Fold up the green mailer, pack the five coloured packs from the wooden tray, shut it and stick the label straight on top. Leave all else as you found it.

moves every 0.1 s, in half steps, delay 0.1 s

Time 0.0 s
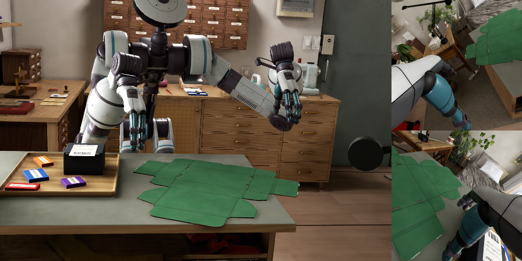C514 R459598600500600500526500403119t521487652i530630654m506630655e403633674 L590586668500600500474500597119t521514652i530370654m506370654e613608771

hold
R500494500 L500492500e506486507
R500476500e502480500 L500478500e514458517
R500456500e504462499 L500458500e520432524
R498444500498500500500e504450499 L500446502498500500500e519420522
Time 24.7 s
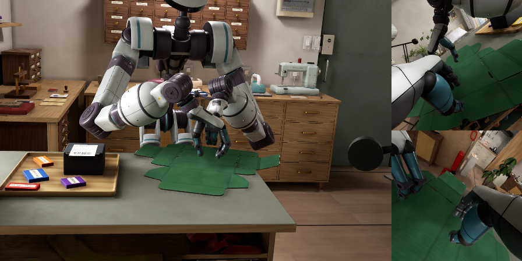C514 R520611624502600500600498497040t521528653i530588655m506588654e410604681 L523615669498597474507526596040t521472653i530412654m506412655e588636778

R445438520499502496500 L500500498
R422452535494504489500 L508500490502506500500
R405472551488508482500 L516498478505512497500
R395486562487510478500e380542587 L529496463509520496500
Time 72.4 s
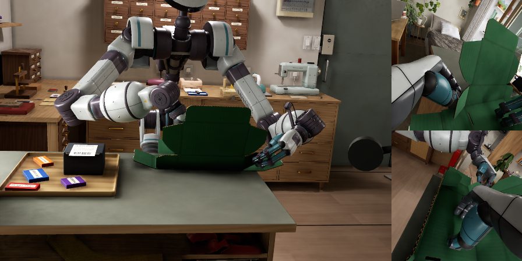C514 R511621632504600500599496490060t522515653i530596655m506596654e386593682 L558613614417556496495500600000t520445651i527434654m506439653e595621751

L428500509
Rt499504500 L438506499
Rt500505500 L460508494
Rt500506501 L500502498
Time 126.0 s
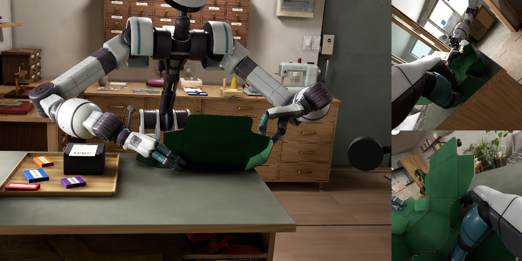C514 R489620620580553530539493408119t515480647i530638649m506638650e353592707 L572605636470588463594534506000t523452653i532436654m507435655e622598759

R504526509487498495500t495497498
R506528507487500495500t492498498 Lt506467485
hold
hold
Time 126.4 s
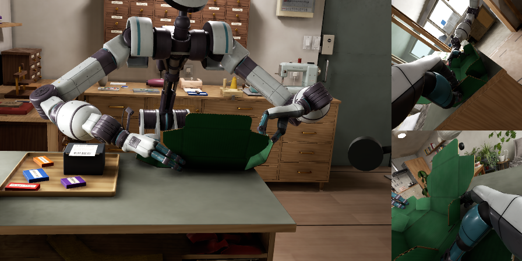C514 R488621620580552528540487409119t526477647i530638649m506638650e353595709 L572605636470588463594534506000t523452653i532436654m507435655e622598758

R510520506t484499498
Rt483499498
Rt482499498 L498500498
Rt481500498 L491494498501500494500
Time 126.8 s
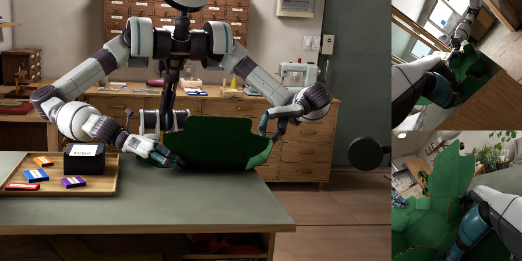C514 R488622620580552529541488409119t527477647i530638649m506638650e353595708 L572605636470588463594534506000t523452653i532436654m507435655e622598759

Rt480500498 L483488497501500487500
Rt479501498 L469478498501502477500
Rt478501498 L457474499502504471500
Rt477501498 L447474499504504471500
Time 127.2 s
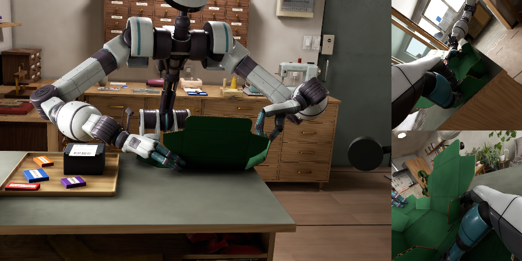C514 R489621620580552529541489409119t526477647i530638649m506638650e353595708 L568602636480591464597523505000t522452653i532436654m507434655e623594754

Rt477502497 L447480499502502473500
Rt476502497 L463488498502500481500
L487498499t507467485m500515492
Rt475502497 L515510501501500506500e507500513
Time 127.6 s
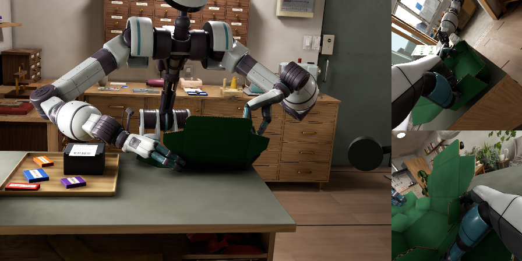C514 R489621620580552529540489409119t525477647i530638649m506638650e353595708 L560598636496594466600506504000t522452652i532436654m507434655e623589748

L535518501499500515500
Rt475502496 L541520501499500516500
L537518500499500516500
Rt475503497 L520512498
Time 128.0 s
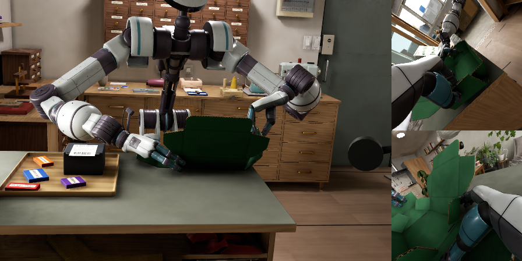C514 R489621620580552529540489409119t524477647i530638649m506638650e353594708 L566600637488593465599514504000t522452653i532436654m505435655e624592753

L509506496
Rt475503497
Rt475502497
hold
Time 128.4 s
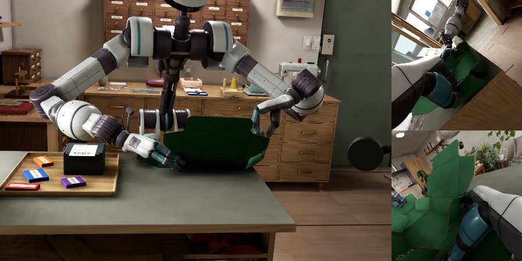C514 R489621620580552529540489409119t524477647i530638649m506638650e353594708 L568601637485593465598517504000t522452653i532436654m505435655e624592754

Rt475501497
Rt475501496
L501504496
Rt475500496
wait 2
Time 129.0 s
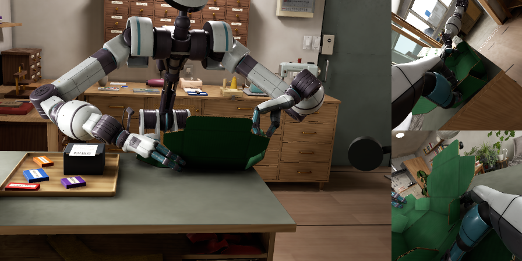C514 R489621620580552529540489409119t523477647i530638649m506638650e353594708 L568601637485593465598517504000t522452653i532436654m505435654e624592754

Lt503483494i498511495m501507496
Rt476499495 Lt499500500i500501500m500501500
Lt500501500i500499500m500499500
hold
Rt476499495 Lt500500499i500499500m500499500
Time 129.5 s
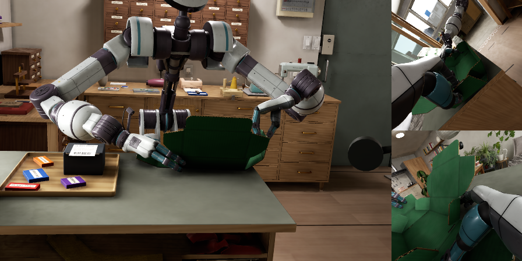C514 R489621620580552529540489409119t523477646i530638649m506638650e353594708 L568601637485593465598517504001t522455653i532434655m505434655e624592754

Rt476498495 Li500499500m500499500
L499502496t500504500i500495500m500494500
Rt475497494 Lt500508500i499488499m500489499
Rt473497494 Lt499512501i499487500m501487500
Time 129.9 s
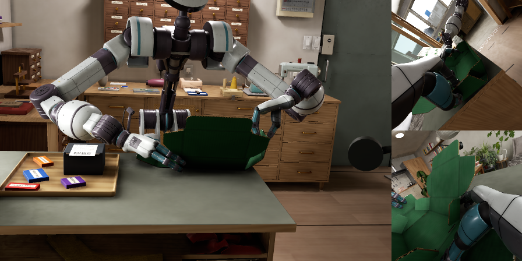C514 R489621620580552529539489409119t524476647i530638649m506638650e353594708 L568601637485593465598517504009t522459653i532430654m505428654e624592754

Rt475496494 Lt499512500i499487500m501488500
Li499491500m501491500
Rt472496492 Lt500504500i499494500
Lt501500500
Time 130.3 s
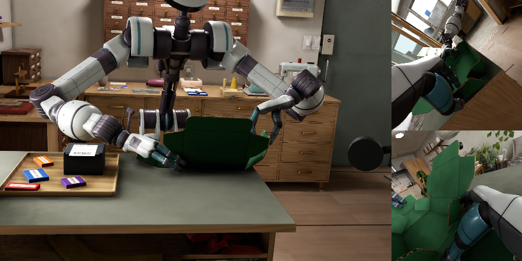C514 R489621620581552528539489409119t524476647i530638649m506638650e353594708 L568602636485593465598517504034t521470653i530416654m506416654e624592754

Rt471496491 Lt500499500
Rt476496492
Rt478496493
Rt477497493 L500492500
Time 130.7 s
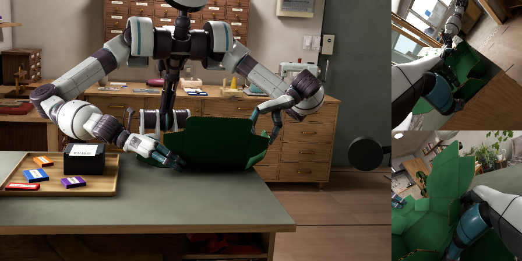C514 R489621620581552528538489408119t523476647i530638649m506638650e353594708 L568601637485593465598517504034t521469653i530415654m506415654e624592754

Rt484496495 L499474504
Rt480498494 L498452509
Rt481498494 L497436513
Rt483498495 L481442525502496502500
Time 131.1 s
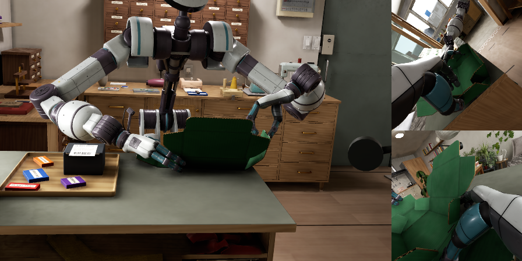C514 R489621620581552528539489409119t526476646i530638649m506638650e353594708 L567593639485592465598517504034t521469653i530415654m506415654e625589753

Rt486498496 L452464545503490505500
Rt486498496 L429490560504484507500
Rt487498496 L421504568504484509500e513520550
Rt489498497 L419510569506484509500
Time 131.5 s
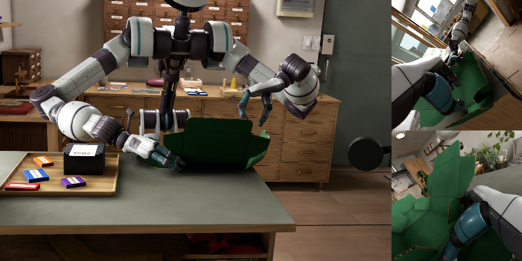C514 R489622620581552528540488409119t528476645i530638649m506638650e353595708 L555588650485593466597520514034t521469653i530415654m506415654e628591760

Rt489497497 L416516567506484509500
L415524561504482509500
L413532553504484509500
L413538543504486509500
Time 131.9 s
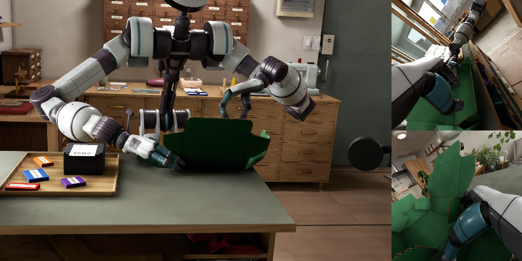C514 R489622620581552528540487409119t530476645i530638649m506638650e353595709 L538592663485593467593525526034t521469653i530415654m506415654e628596768

Rt488497497 L413544531504488507500
L414552520502490508500
Rt488496497 L419556513501490506500
Ri500499500 L437562510501492504500
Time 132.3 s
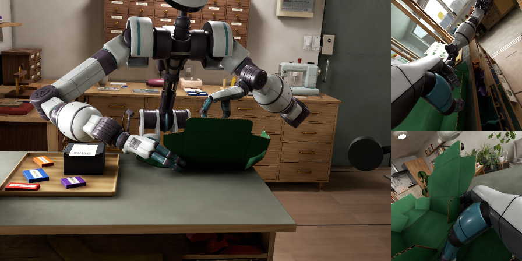C514 R489622620581552528540487409119t530476644i530638649m506638650e354595709 L520602668483593468589528535034t521469653i530415654m506415654e621606769

L460566506501494504500
L482566502
Ri500501500 L493562495
L499540484
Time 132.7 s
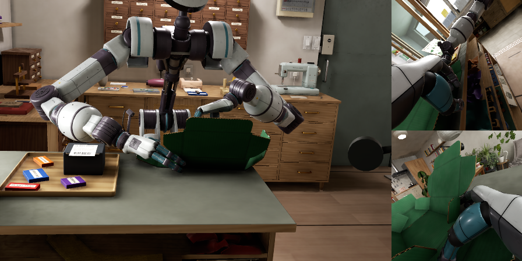C514 R489622620581552528540487409119t530475644i530637649m506638650e354595709 L515615669482593468588530537034t521469653i530415654m506415654e617612773

L502512471
L503490467
L502486471
L500490482
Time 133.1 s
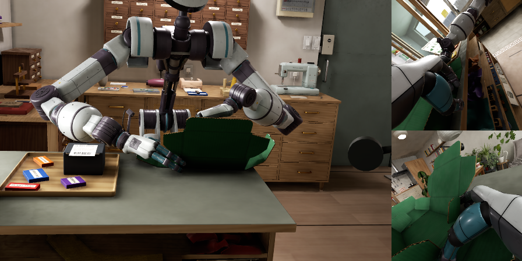C514 R489622620581552528540487409119t530475644i530638649m506638650e354595709 L515616663482593468588530537033t521469653i530415654m506416654e616612769

L500494490m500498501
Ri500499500 Lm499498501
hold
Lm499497501
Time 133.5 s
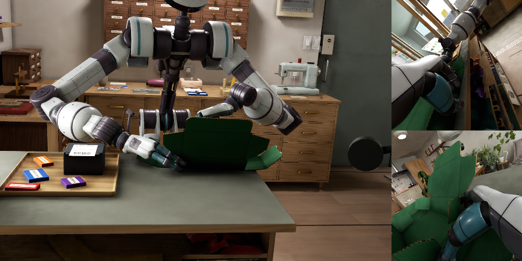C514 R489622620581552528540487409119t530475644i530638649m506638650e354595709 L515615662482593467588530537033t521469653i530415654m506416654e615612768

Rt488497498
hold
L500500500t500503500i500497500m499493500
Rt488498497 L500502508t500507500i500493500m499489500
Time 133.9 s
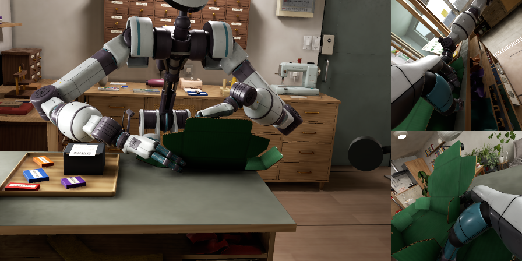C514 R489622620581552528540487409119t530475645i530637649m506638650e354595709 L515615662482593467588530537034t521470653i530414654m506415655e615612768

L499502515t500510500i500490500m499484500
L497496517m500486500
L499480515m500490499
L503452512m500497500
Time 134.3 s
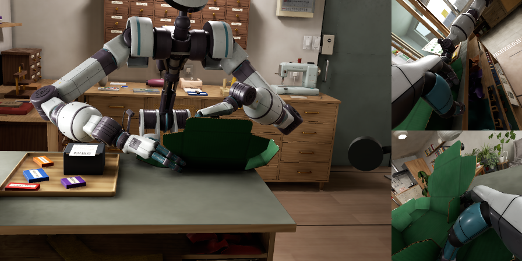C514 R489622620581552528540487409119t530475644i530638649m506638650e354595709 L515614666482593467588530537057t521479653i530404654m505398654e616612770

Rt487497498 L519434502502504500500m500504500
L550432485506510501500m500507500
L580438471509516502500
L596444463511518504500
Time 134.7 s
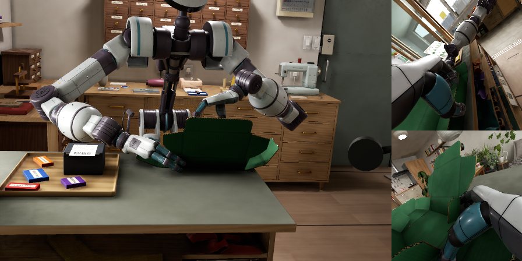C514 R489622620581552528540487409119t530475645i530638649m506638650e354595709 L523600664480594471590529532055t521480653i530404654m505403654e622603765

L602448462511518504500
L604452461511518504500
L606458459511518502500
L607472456511518502500
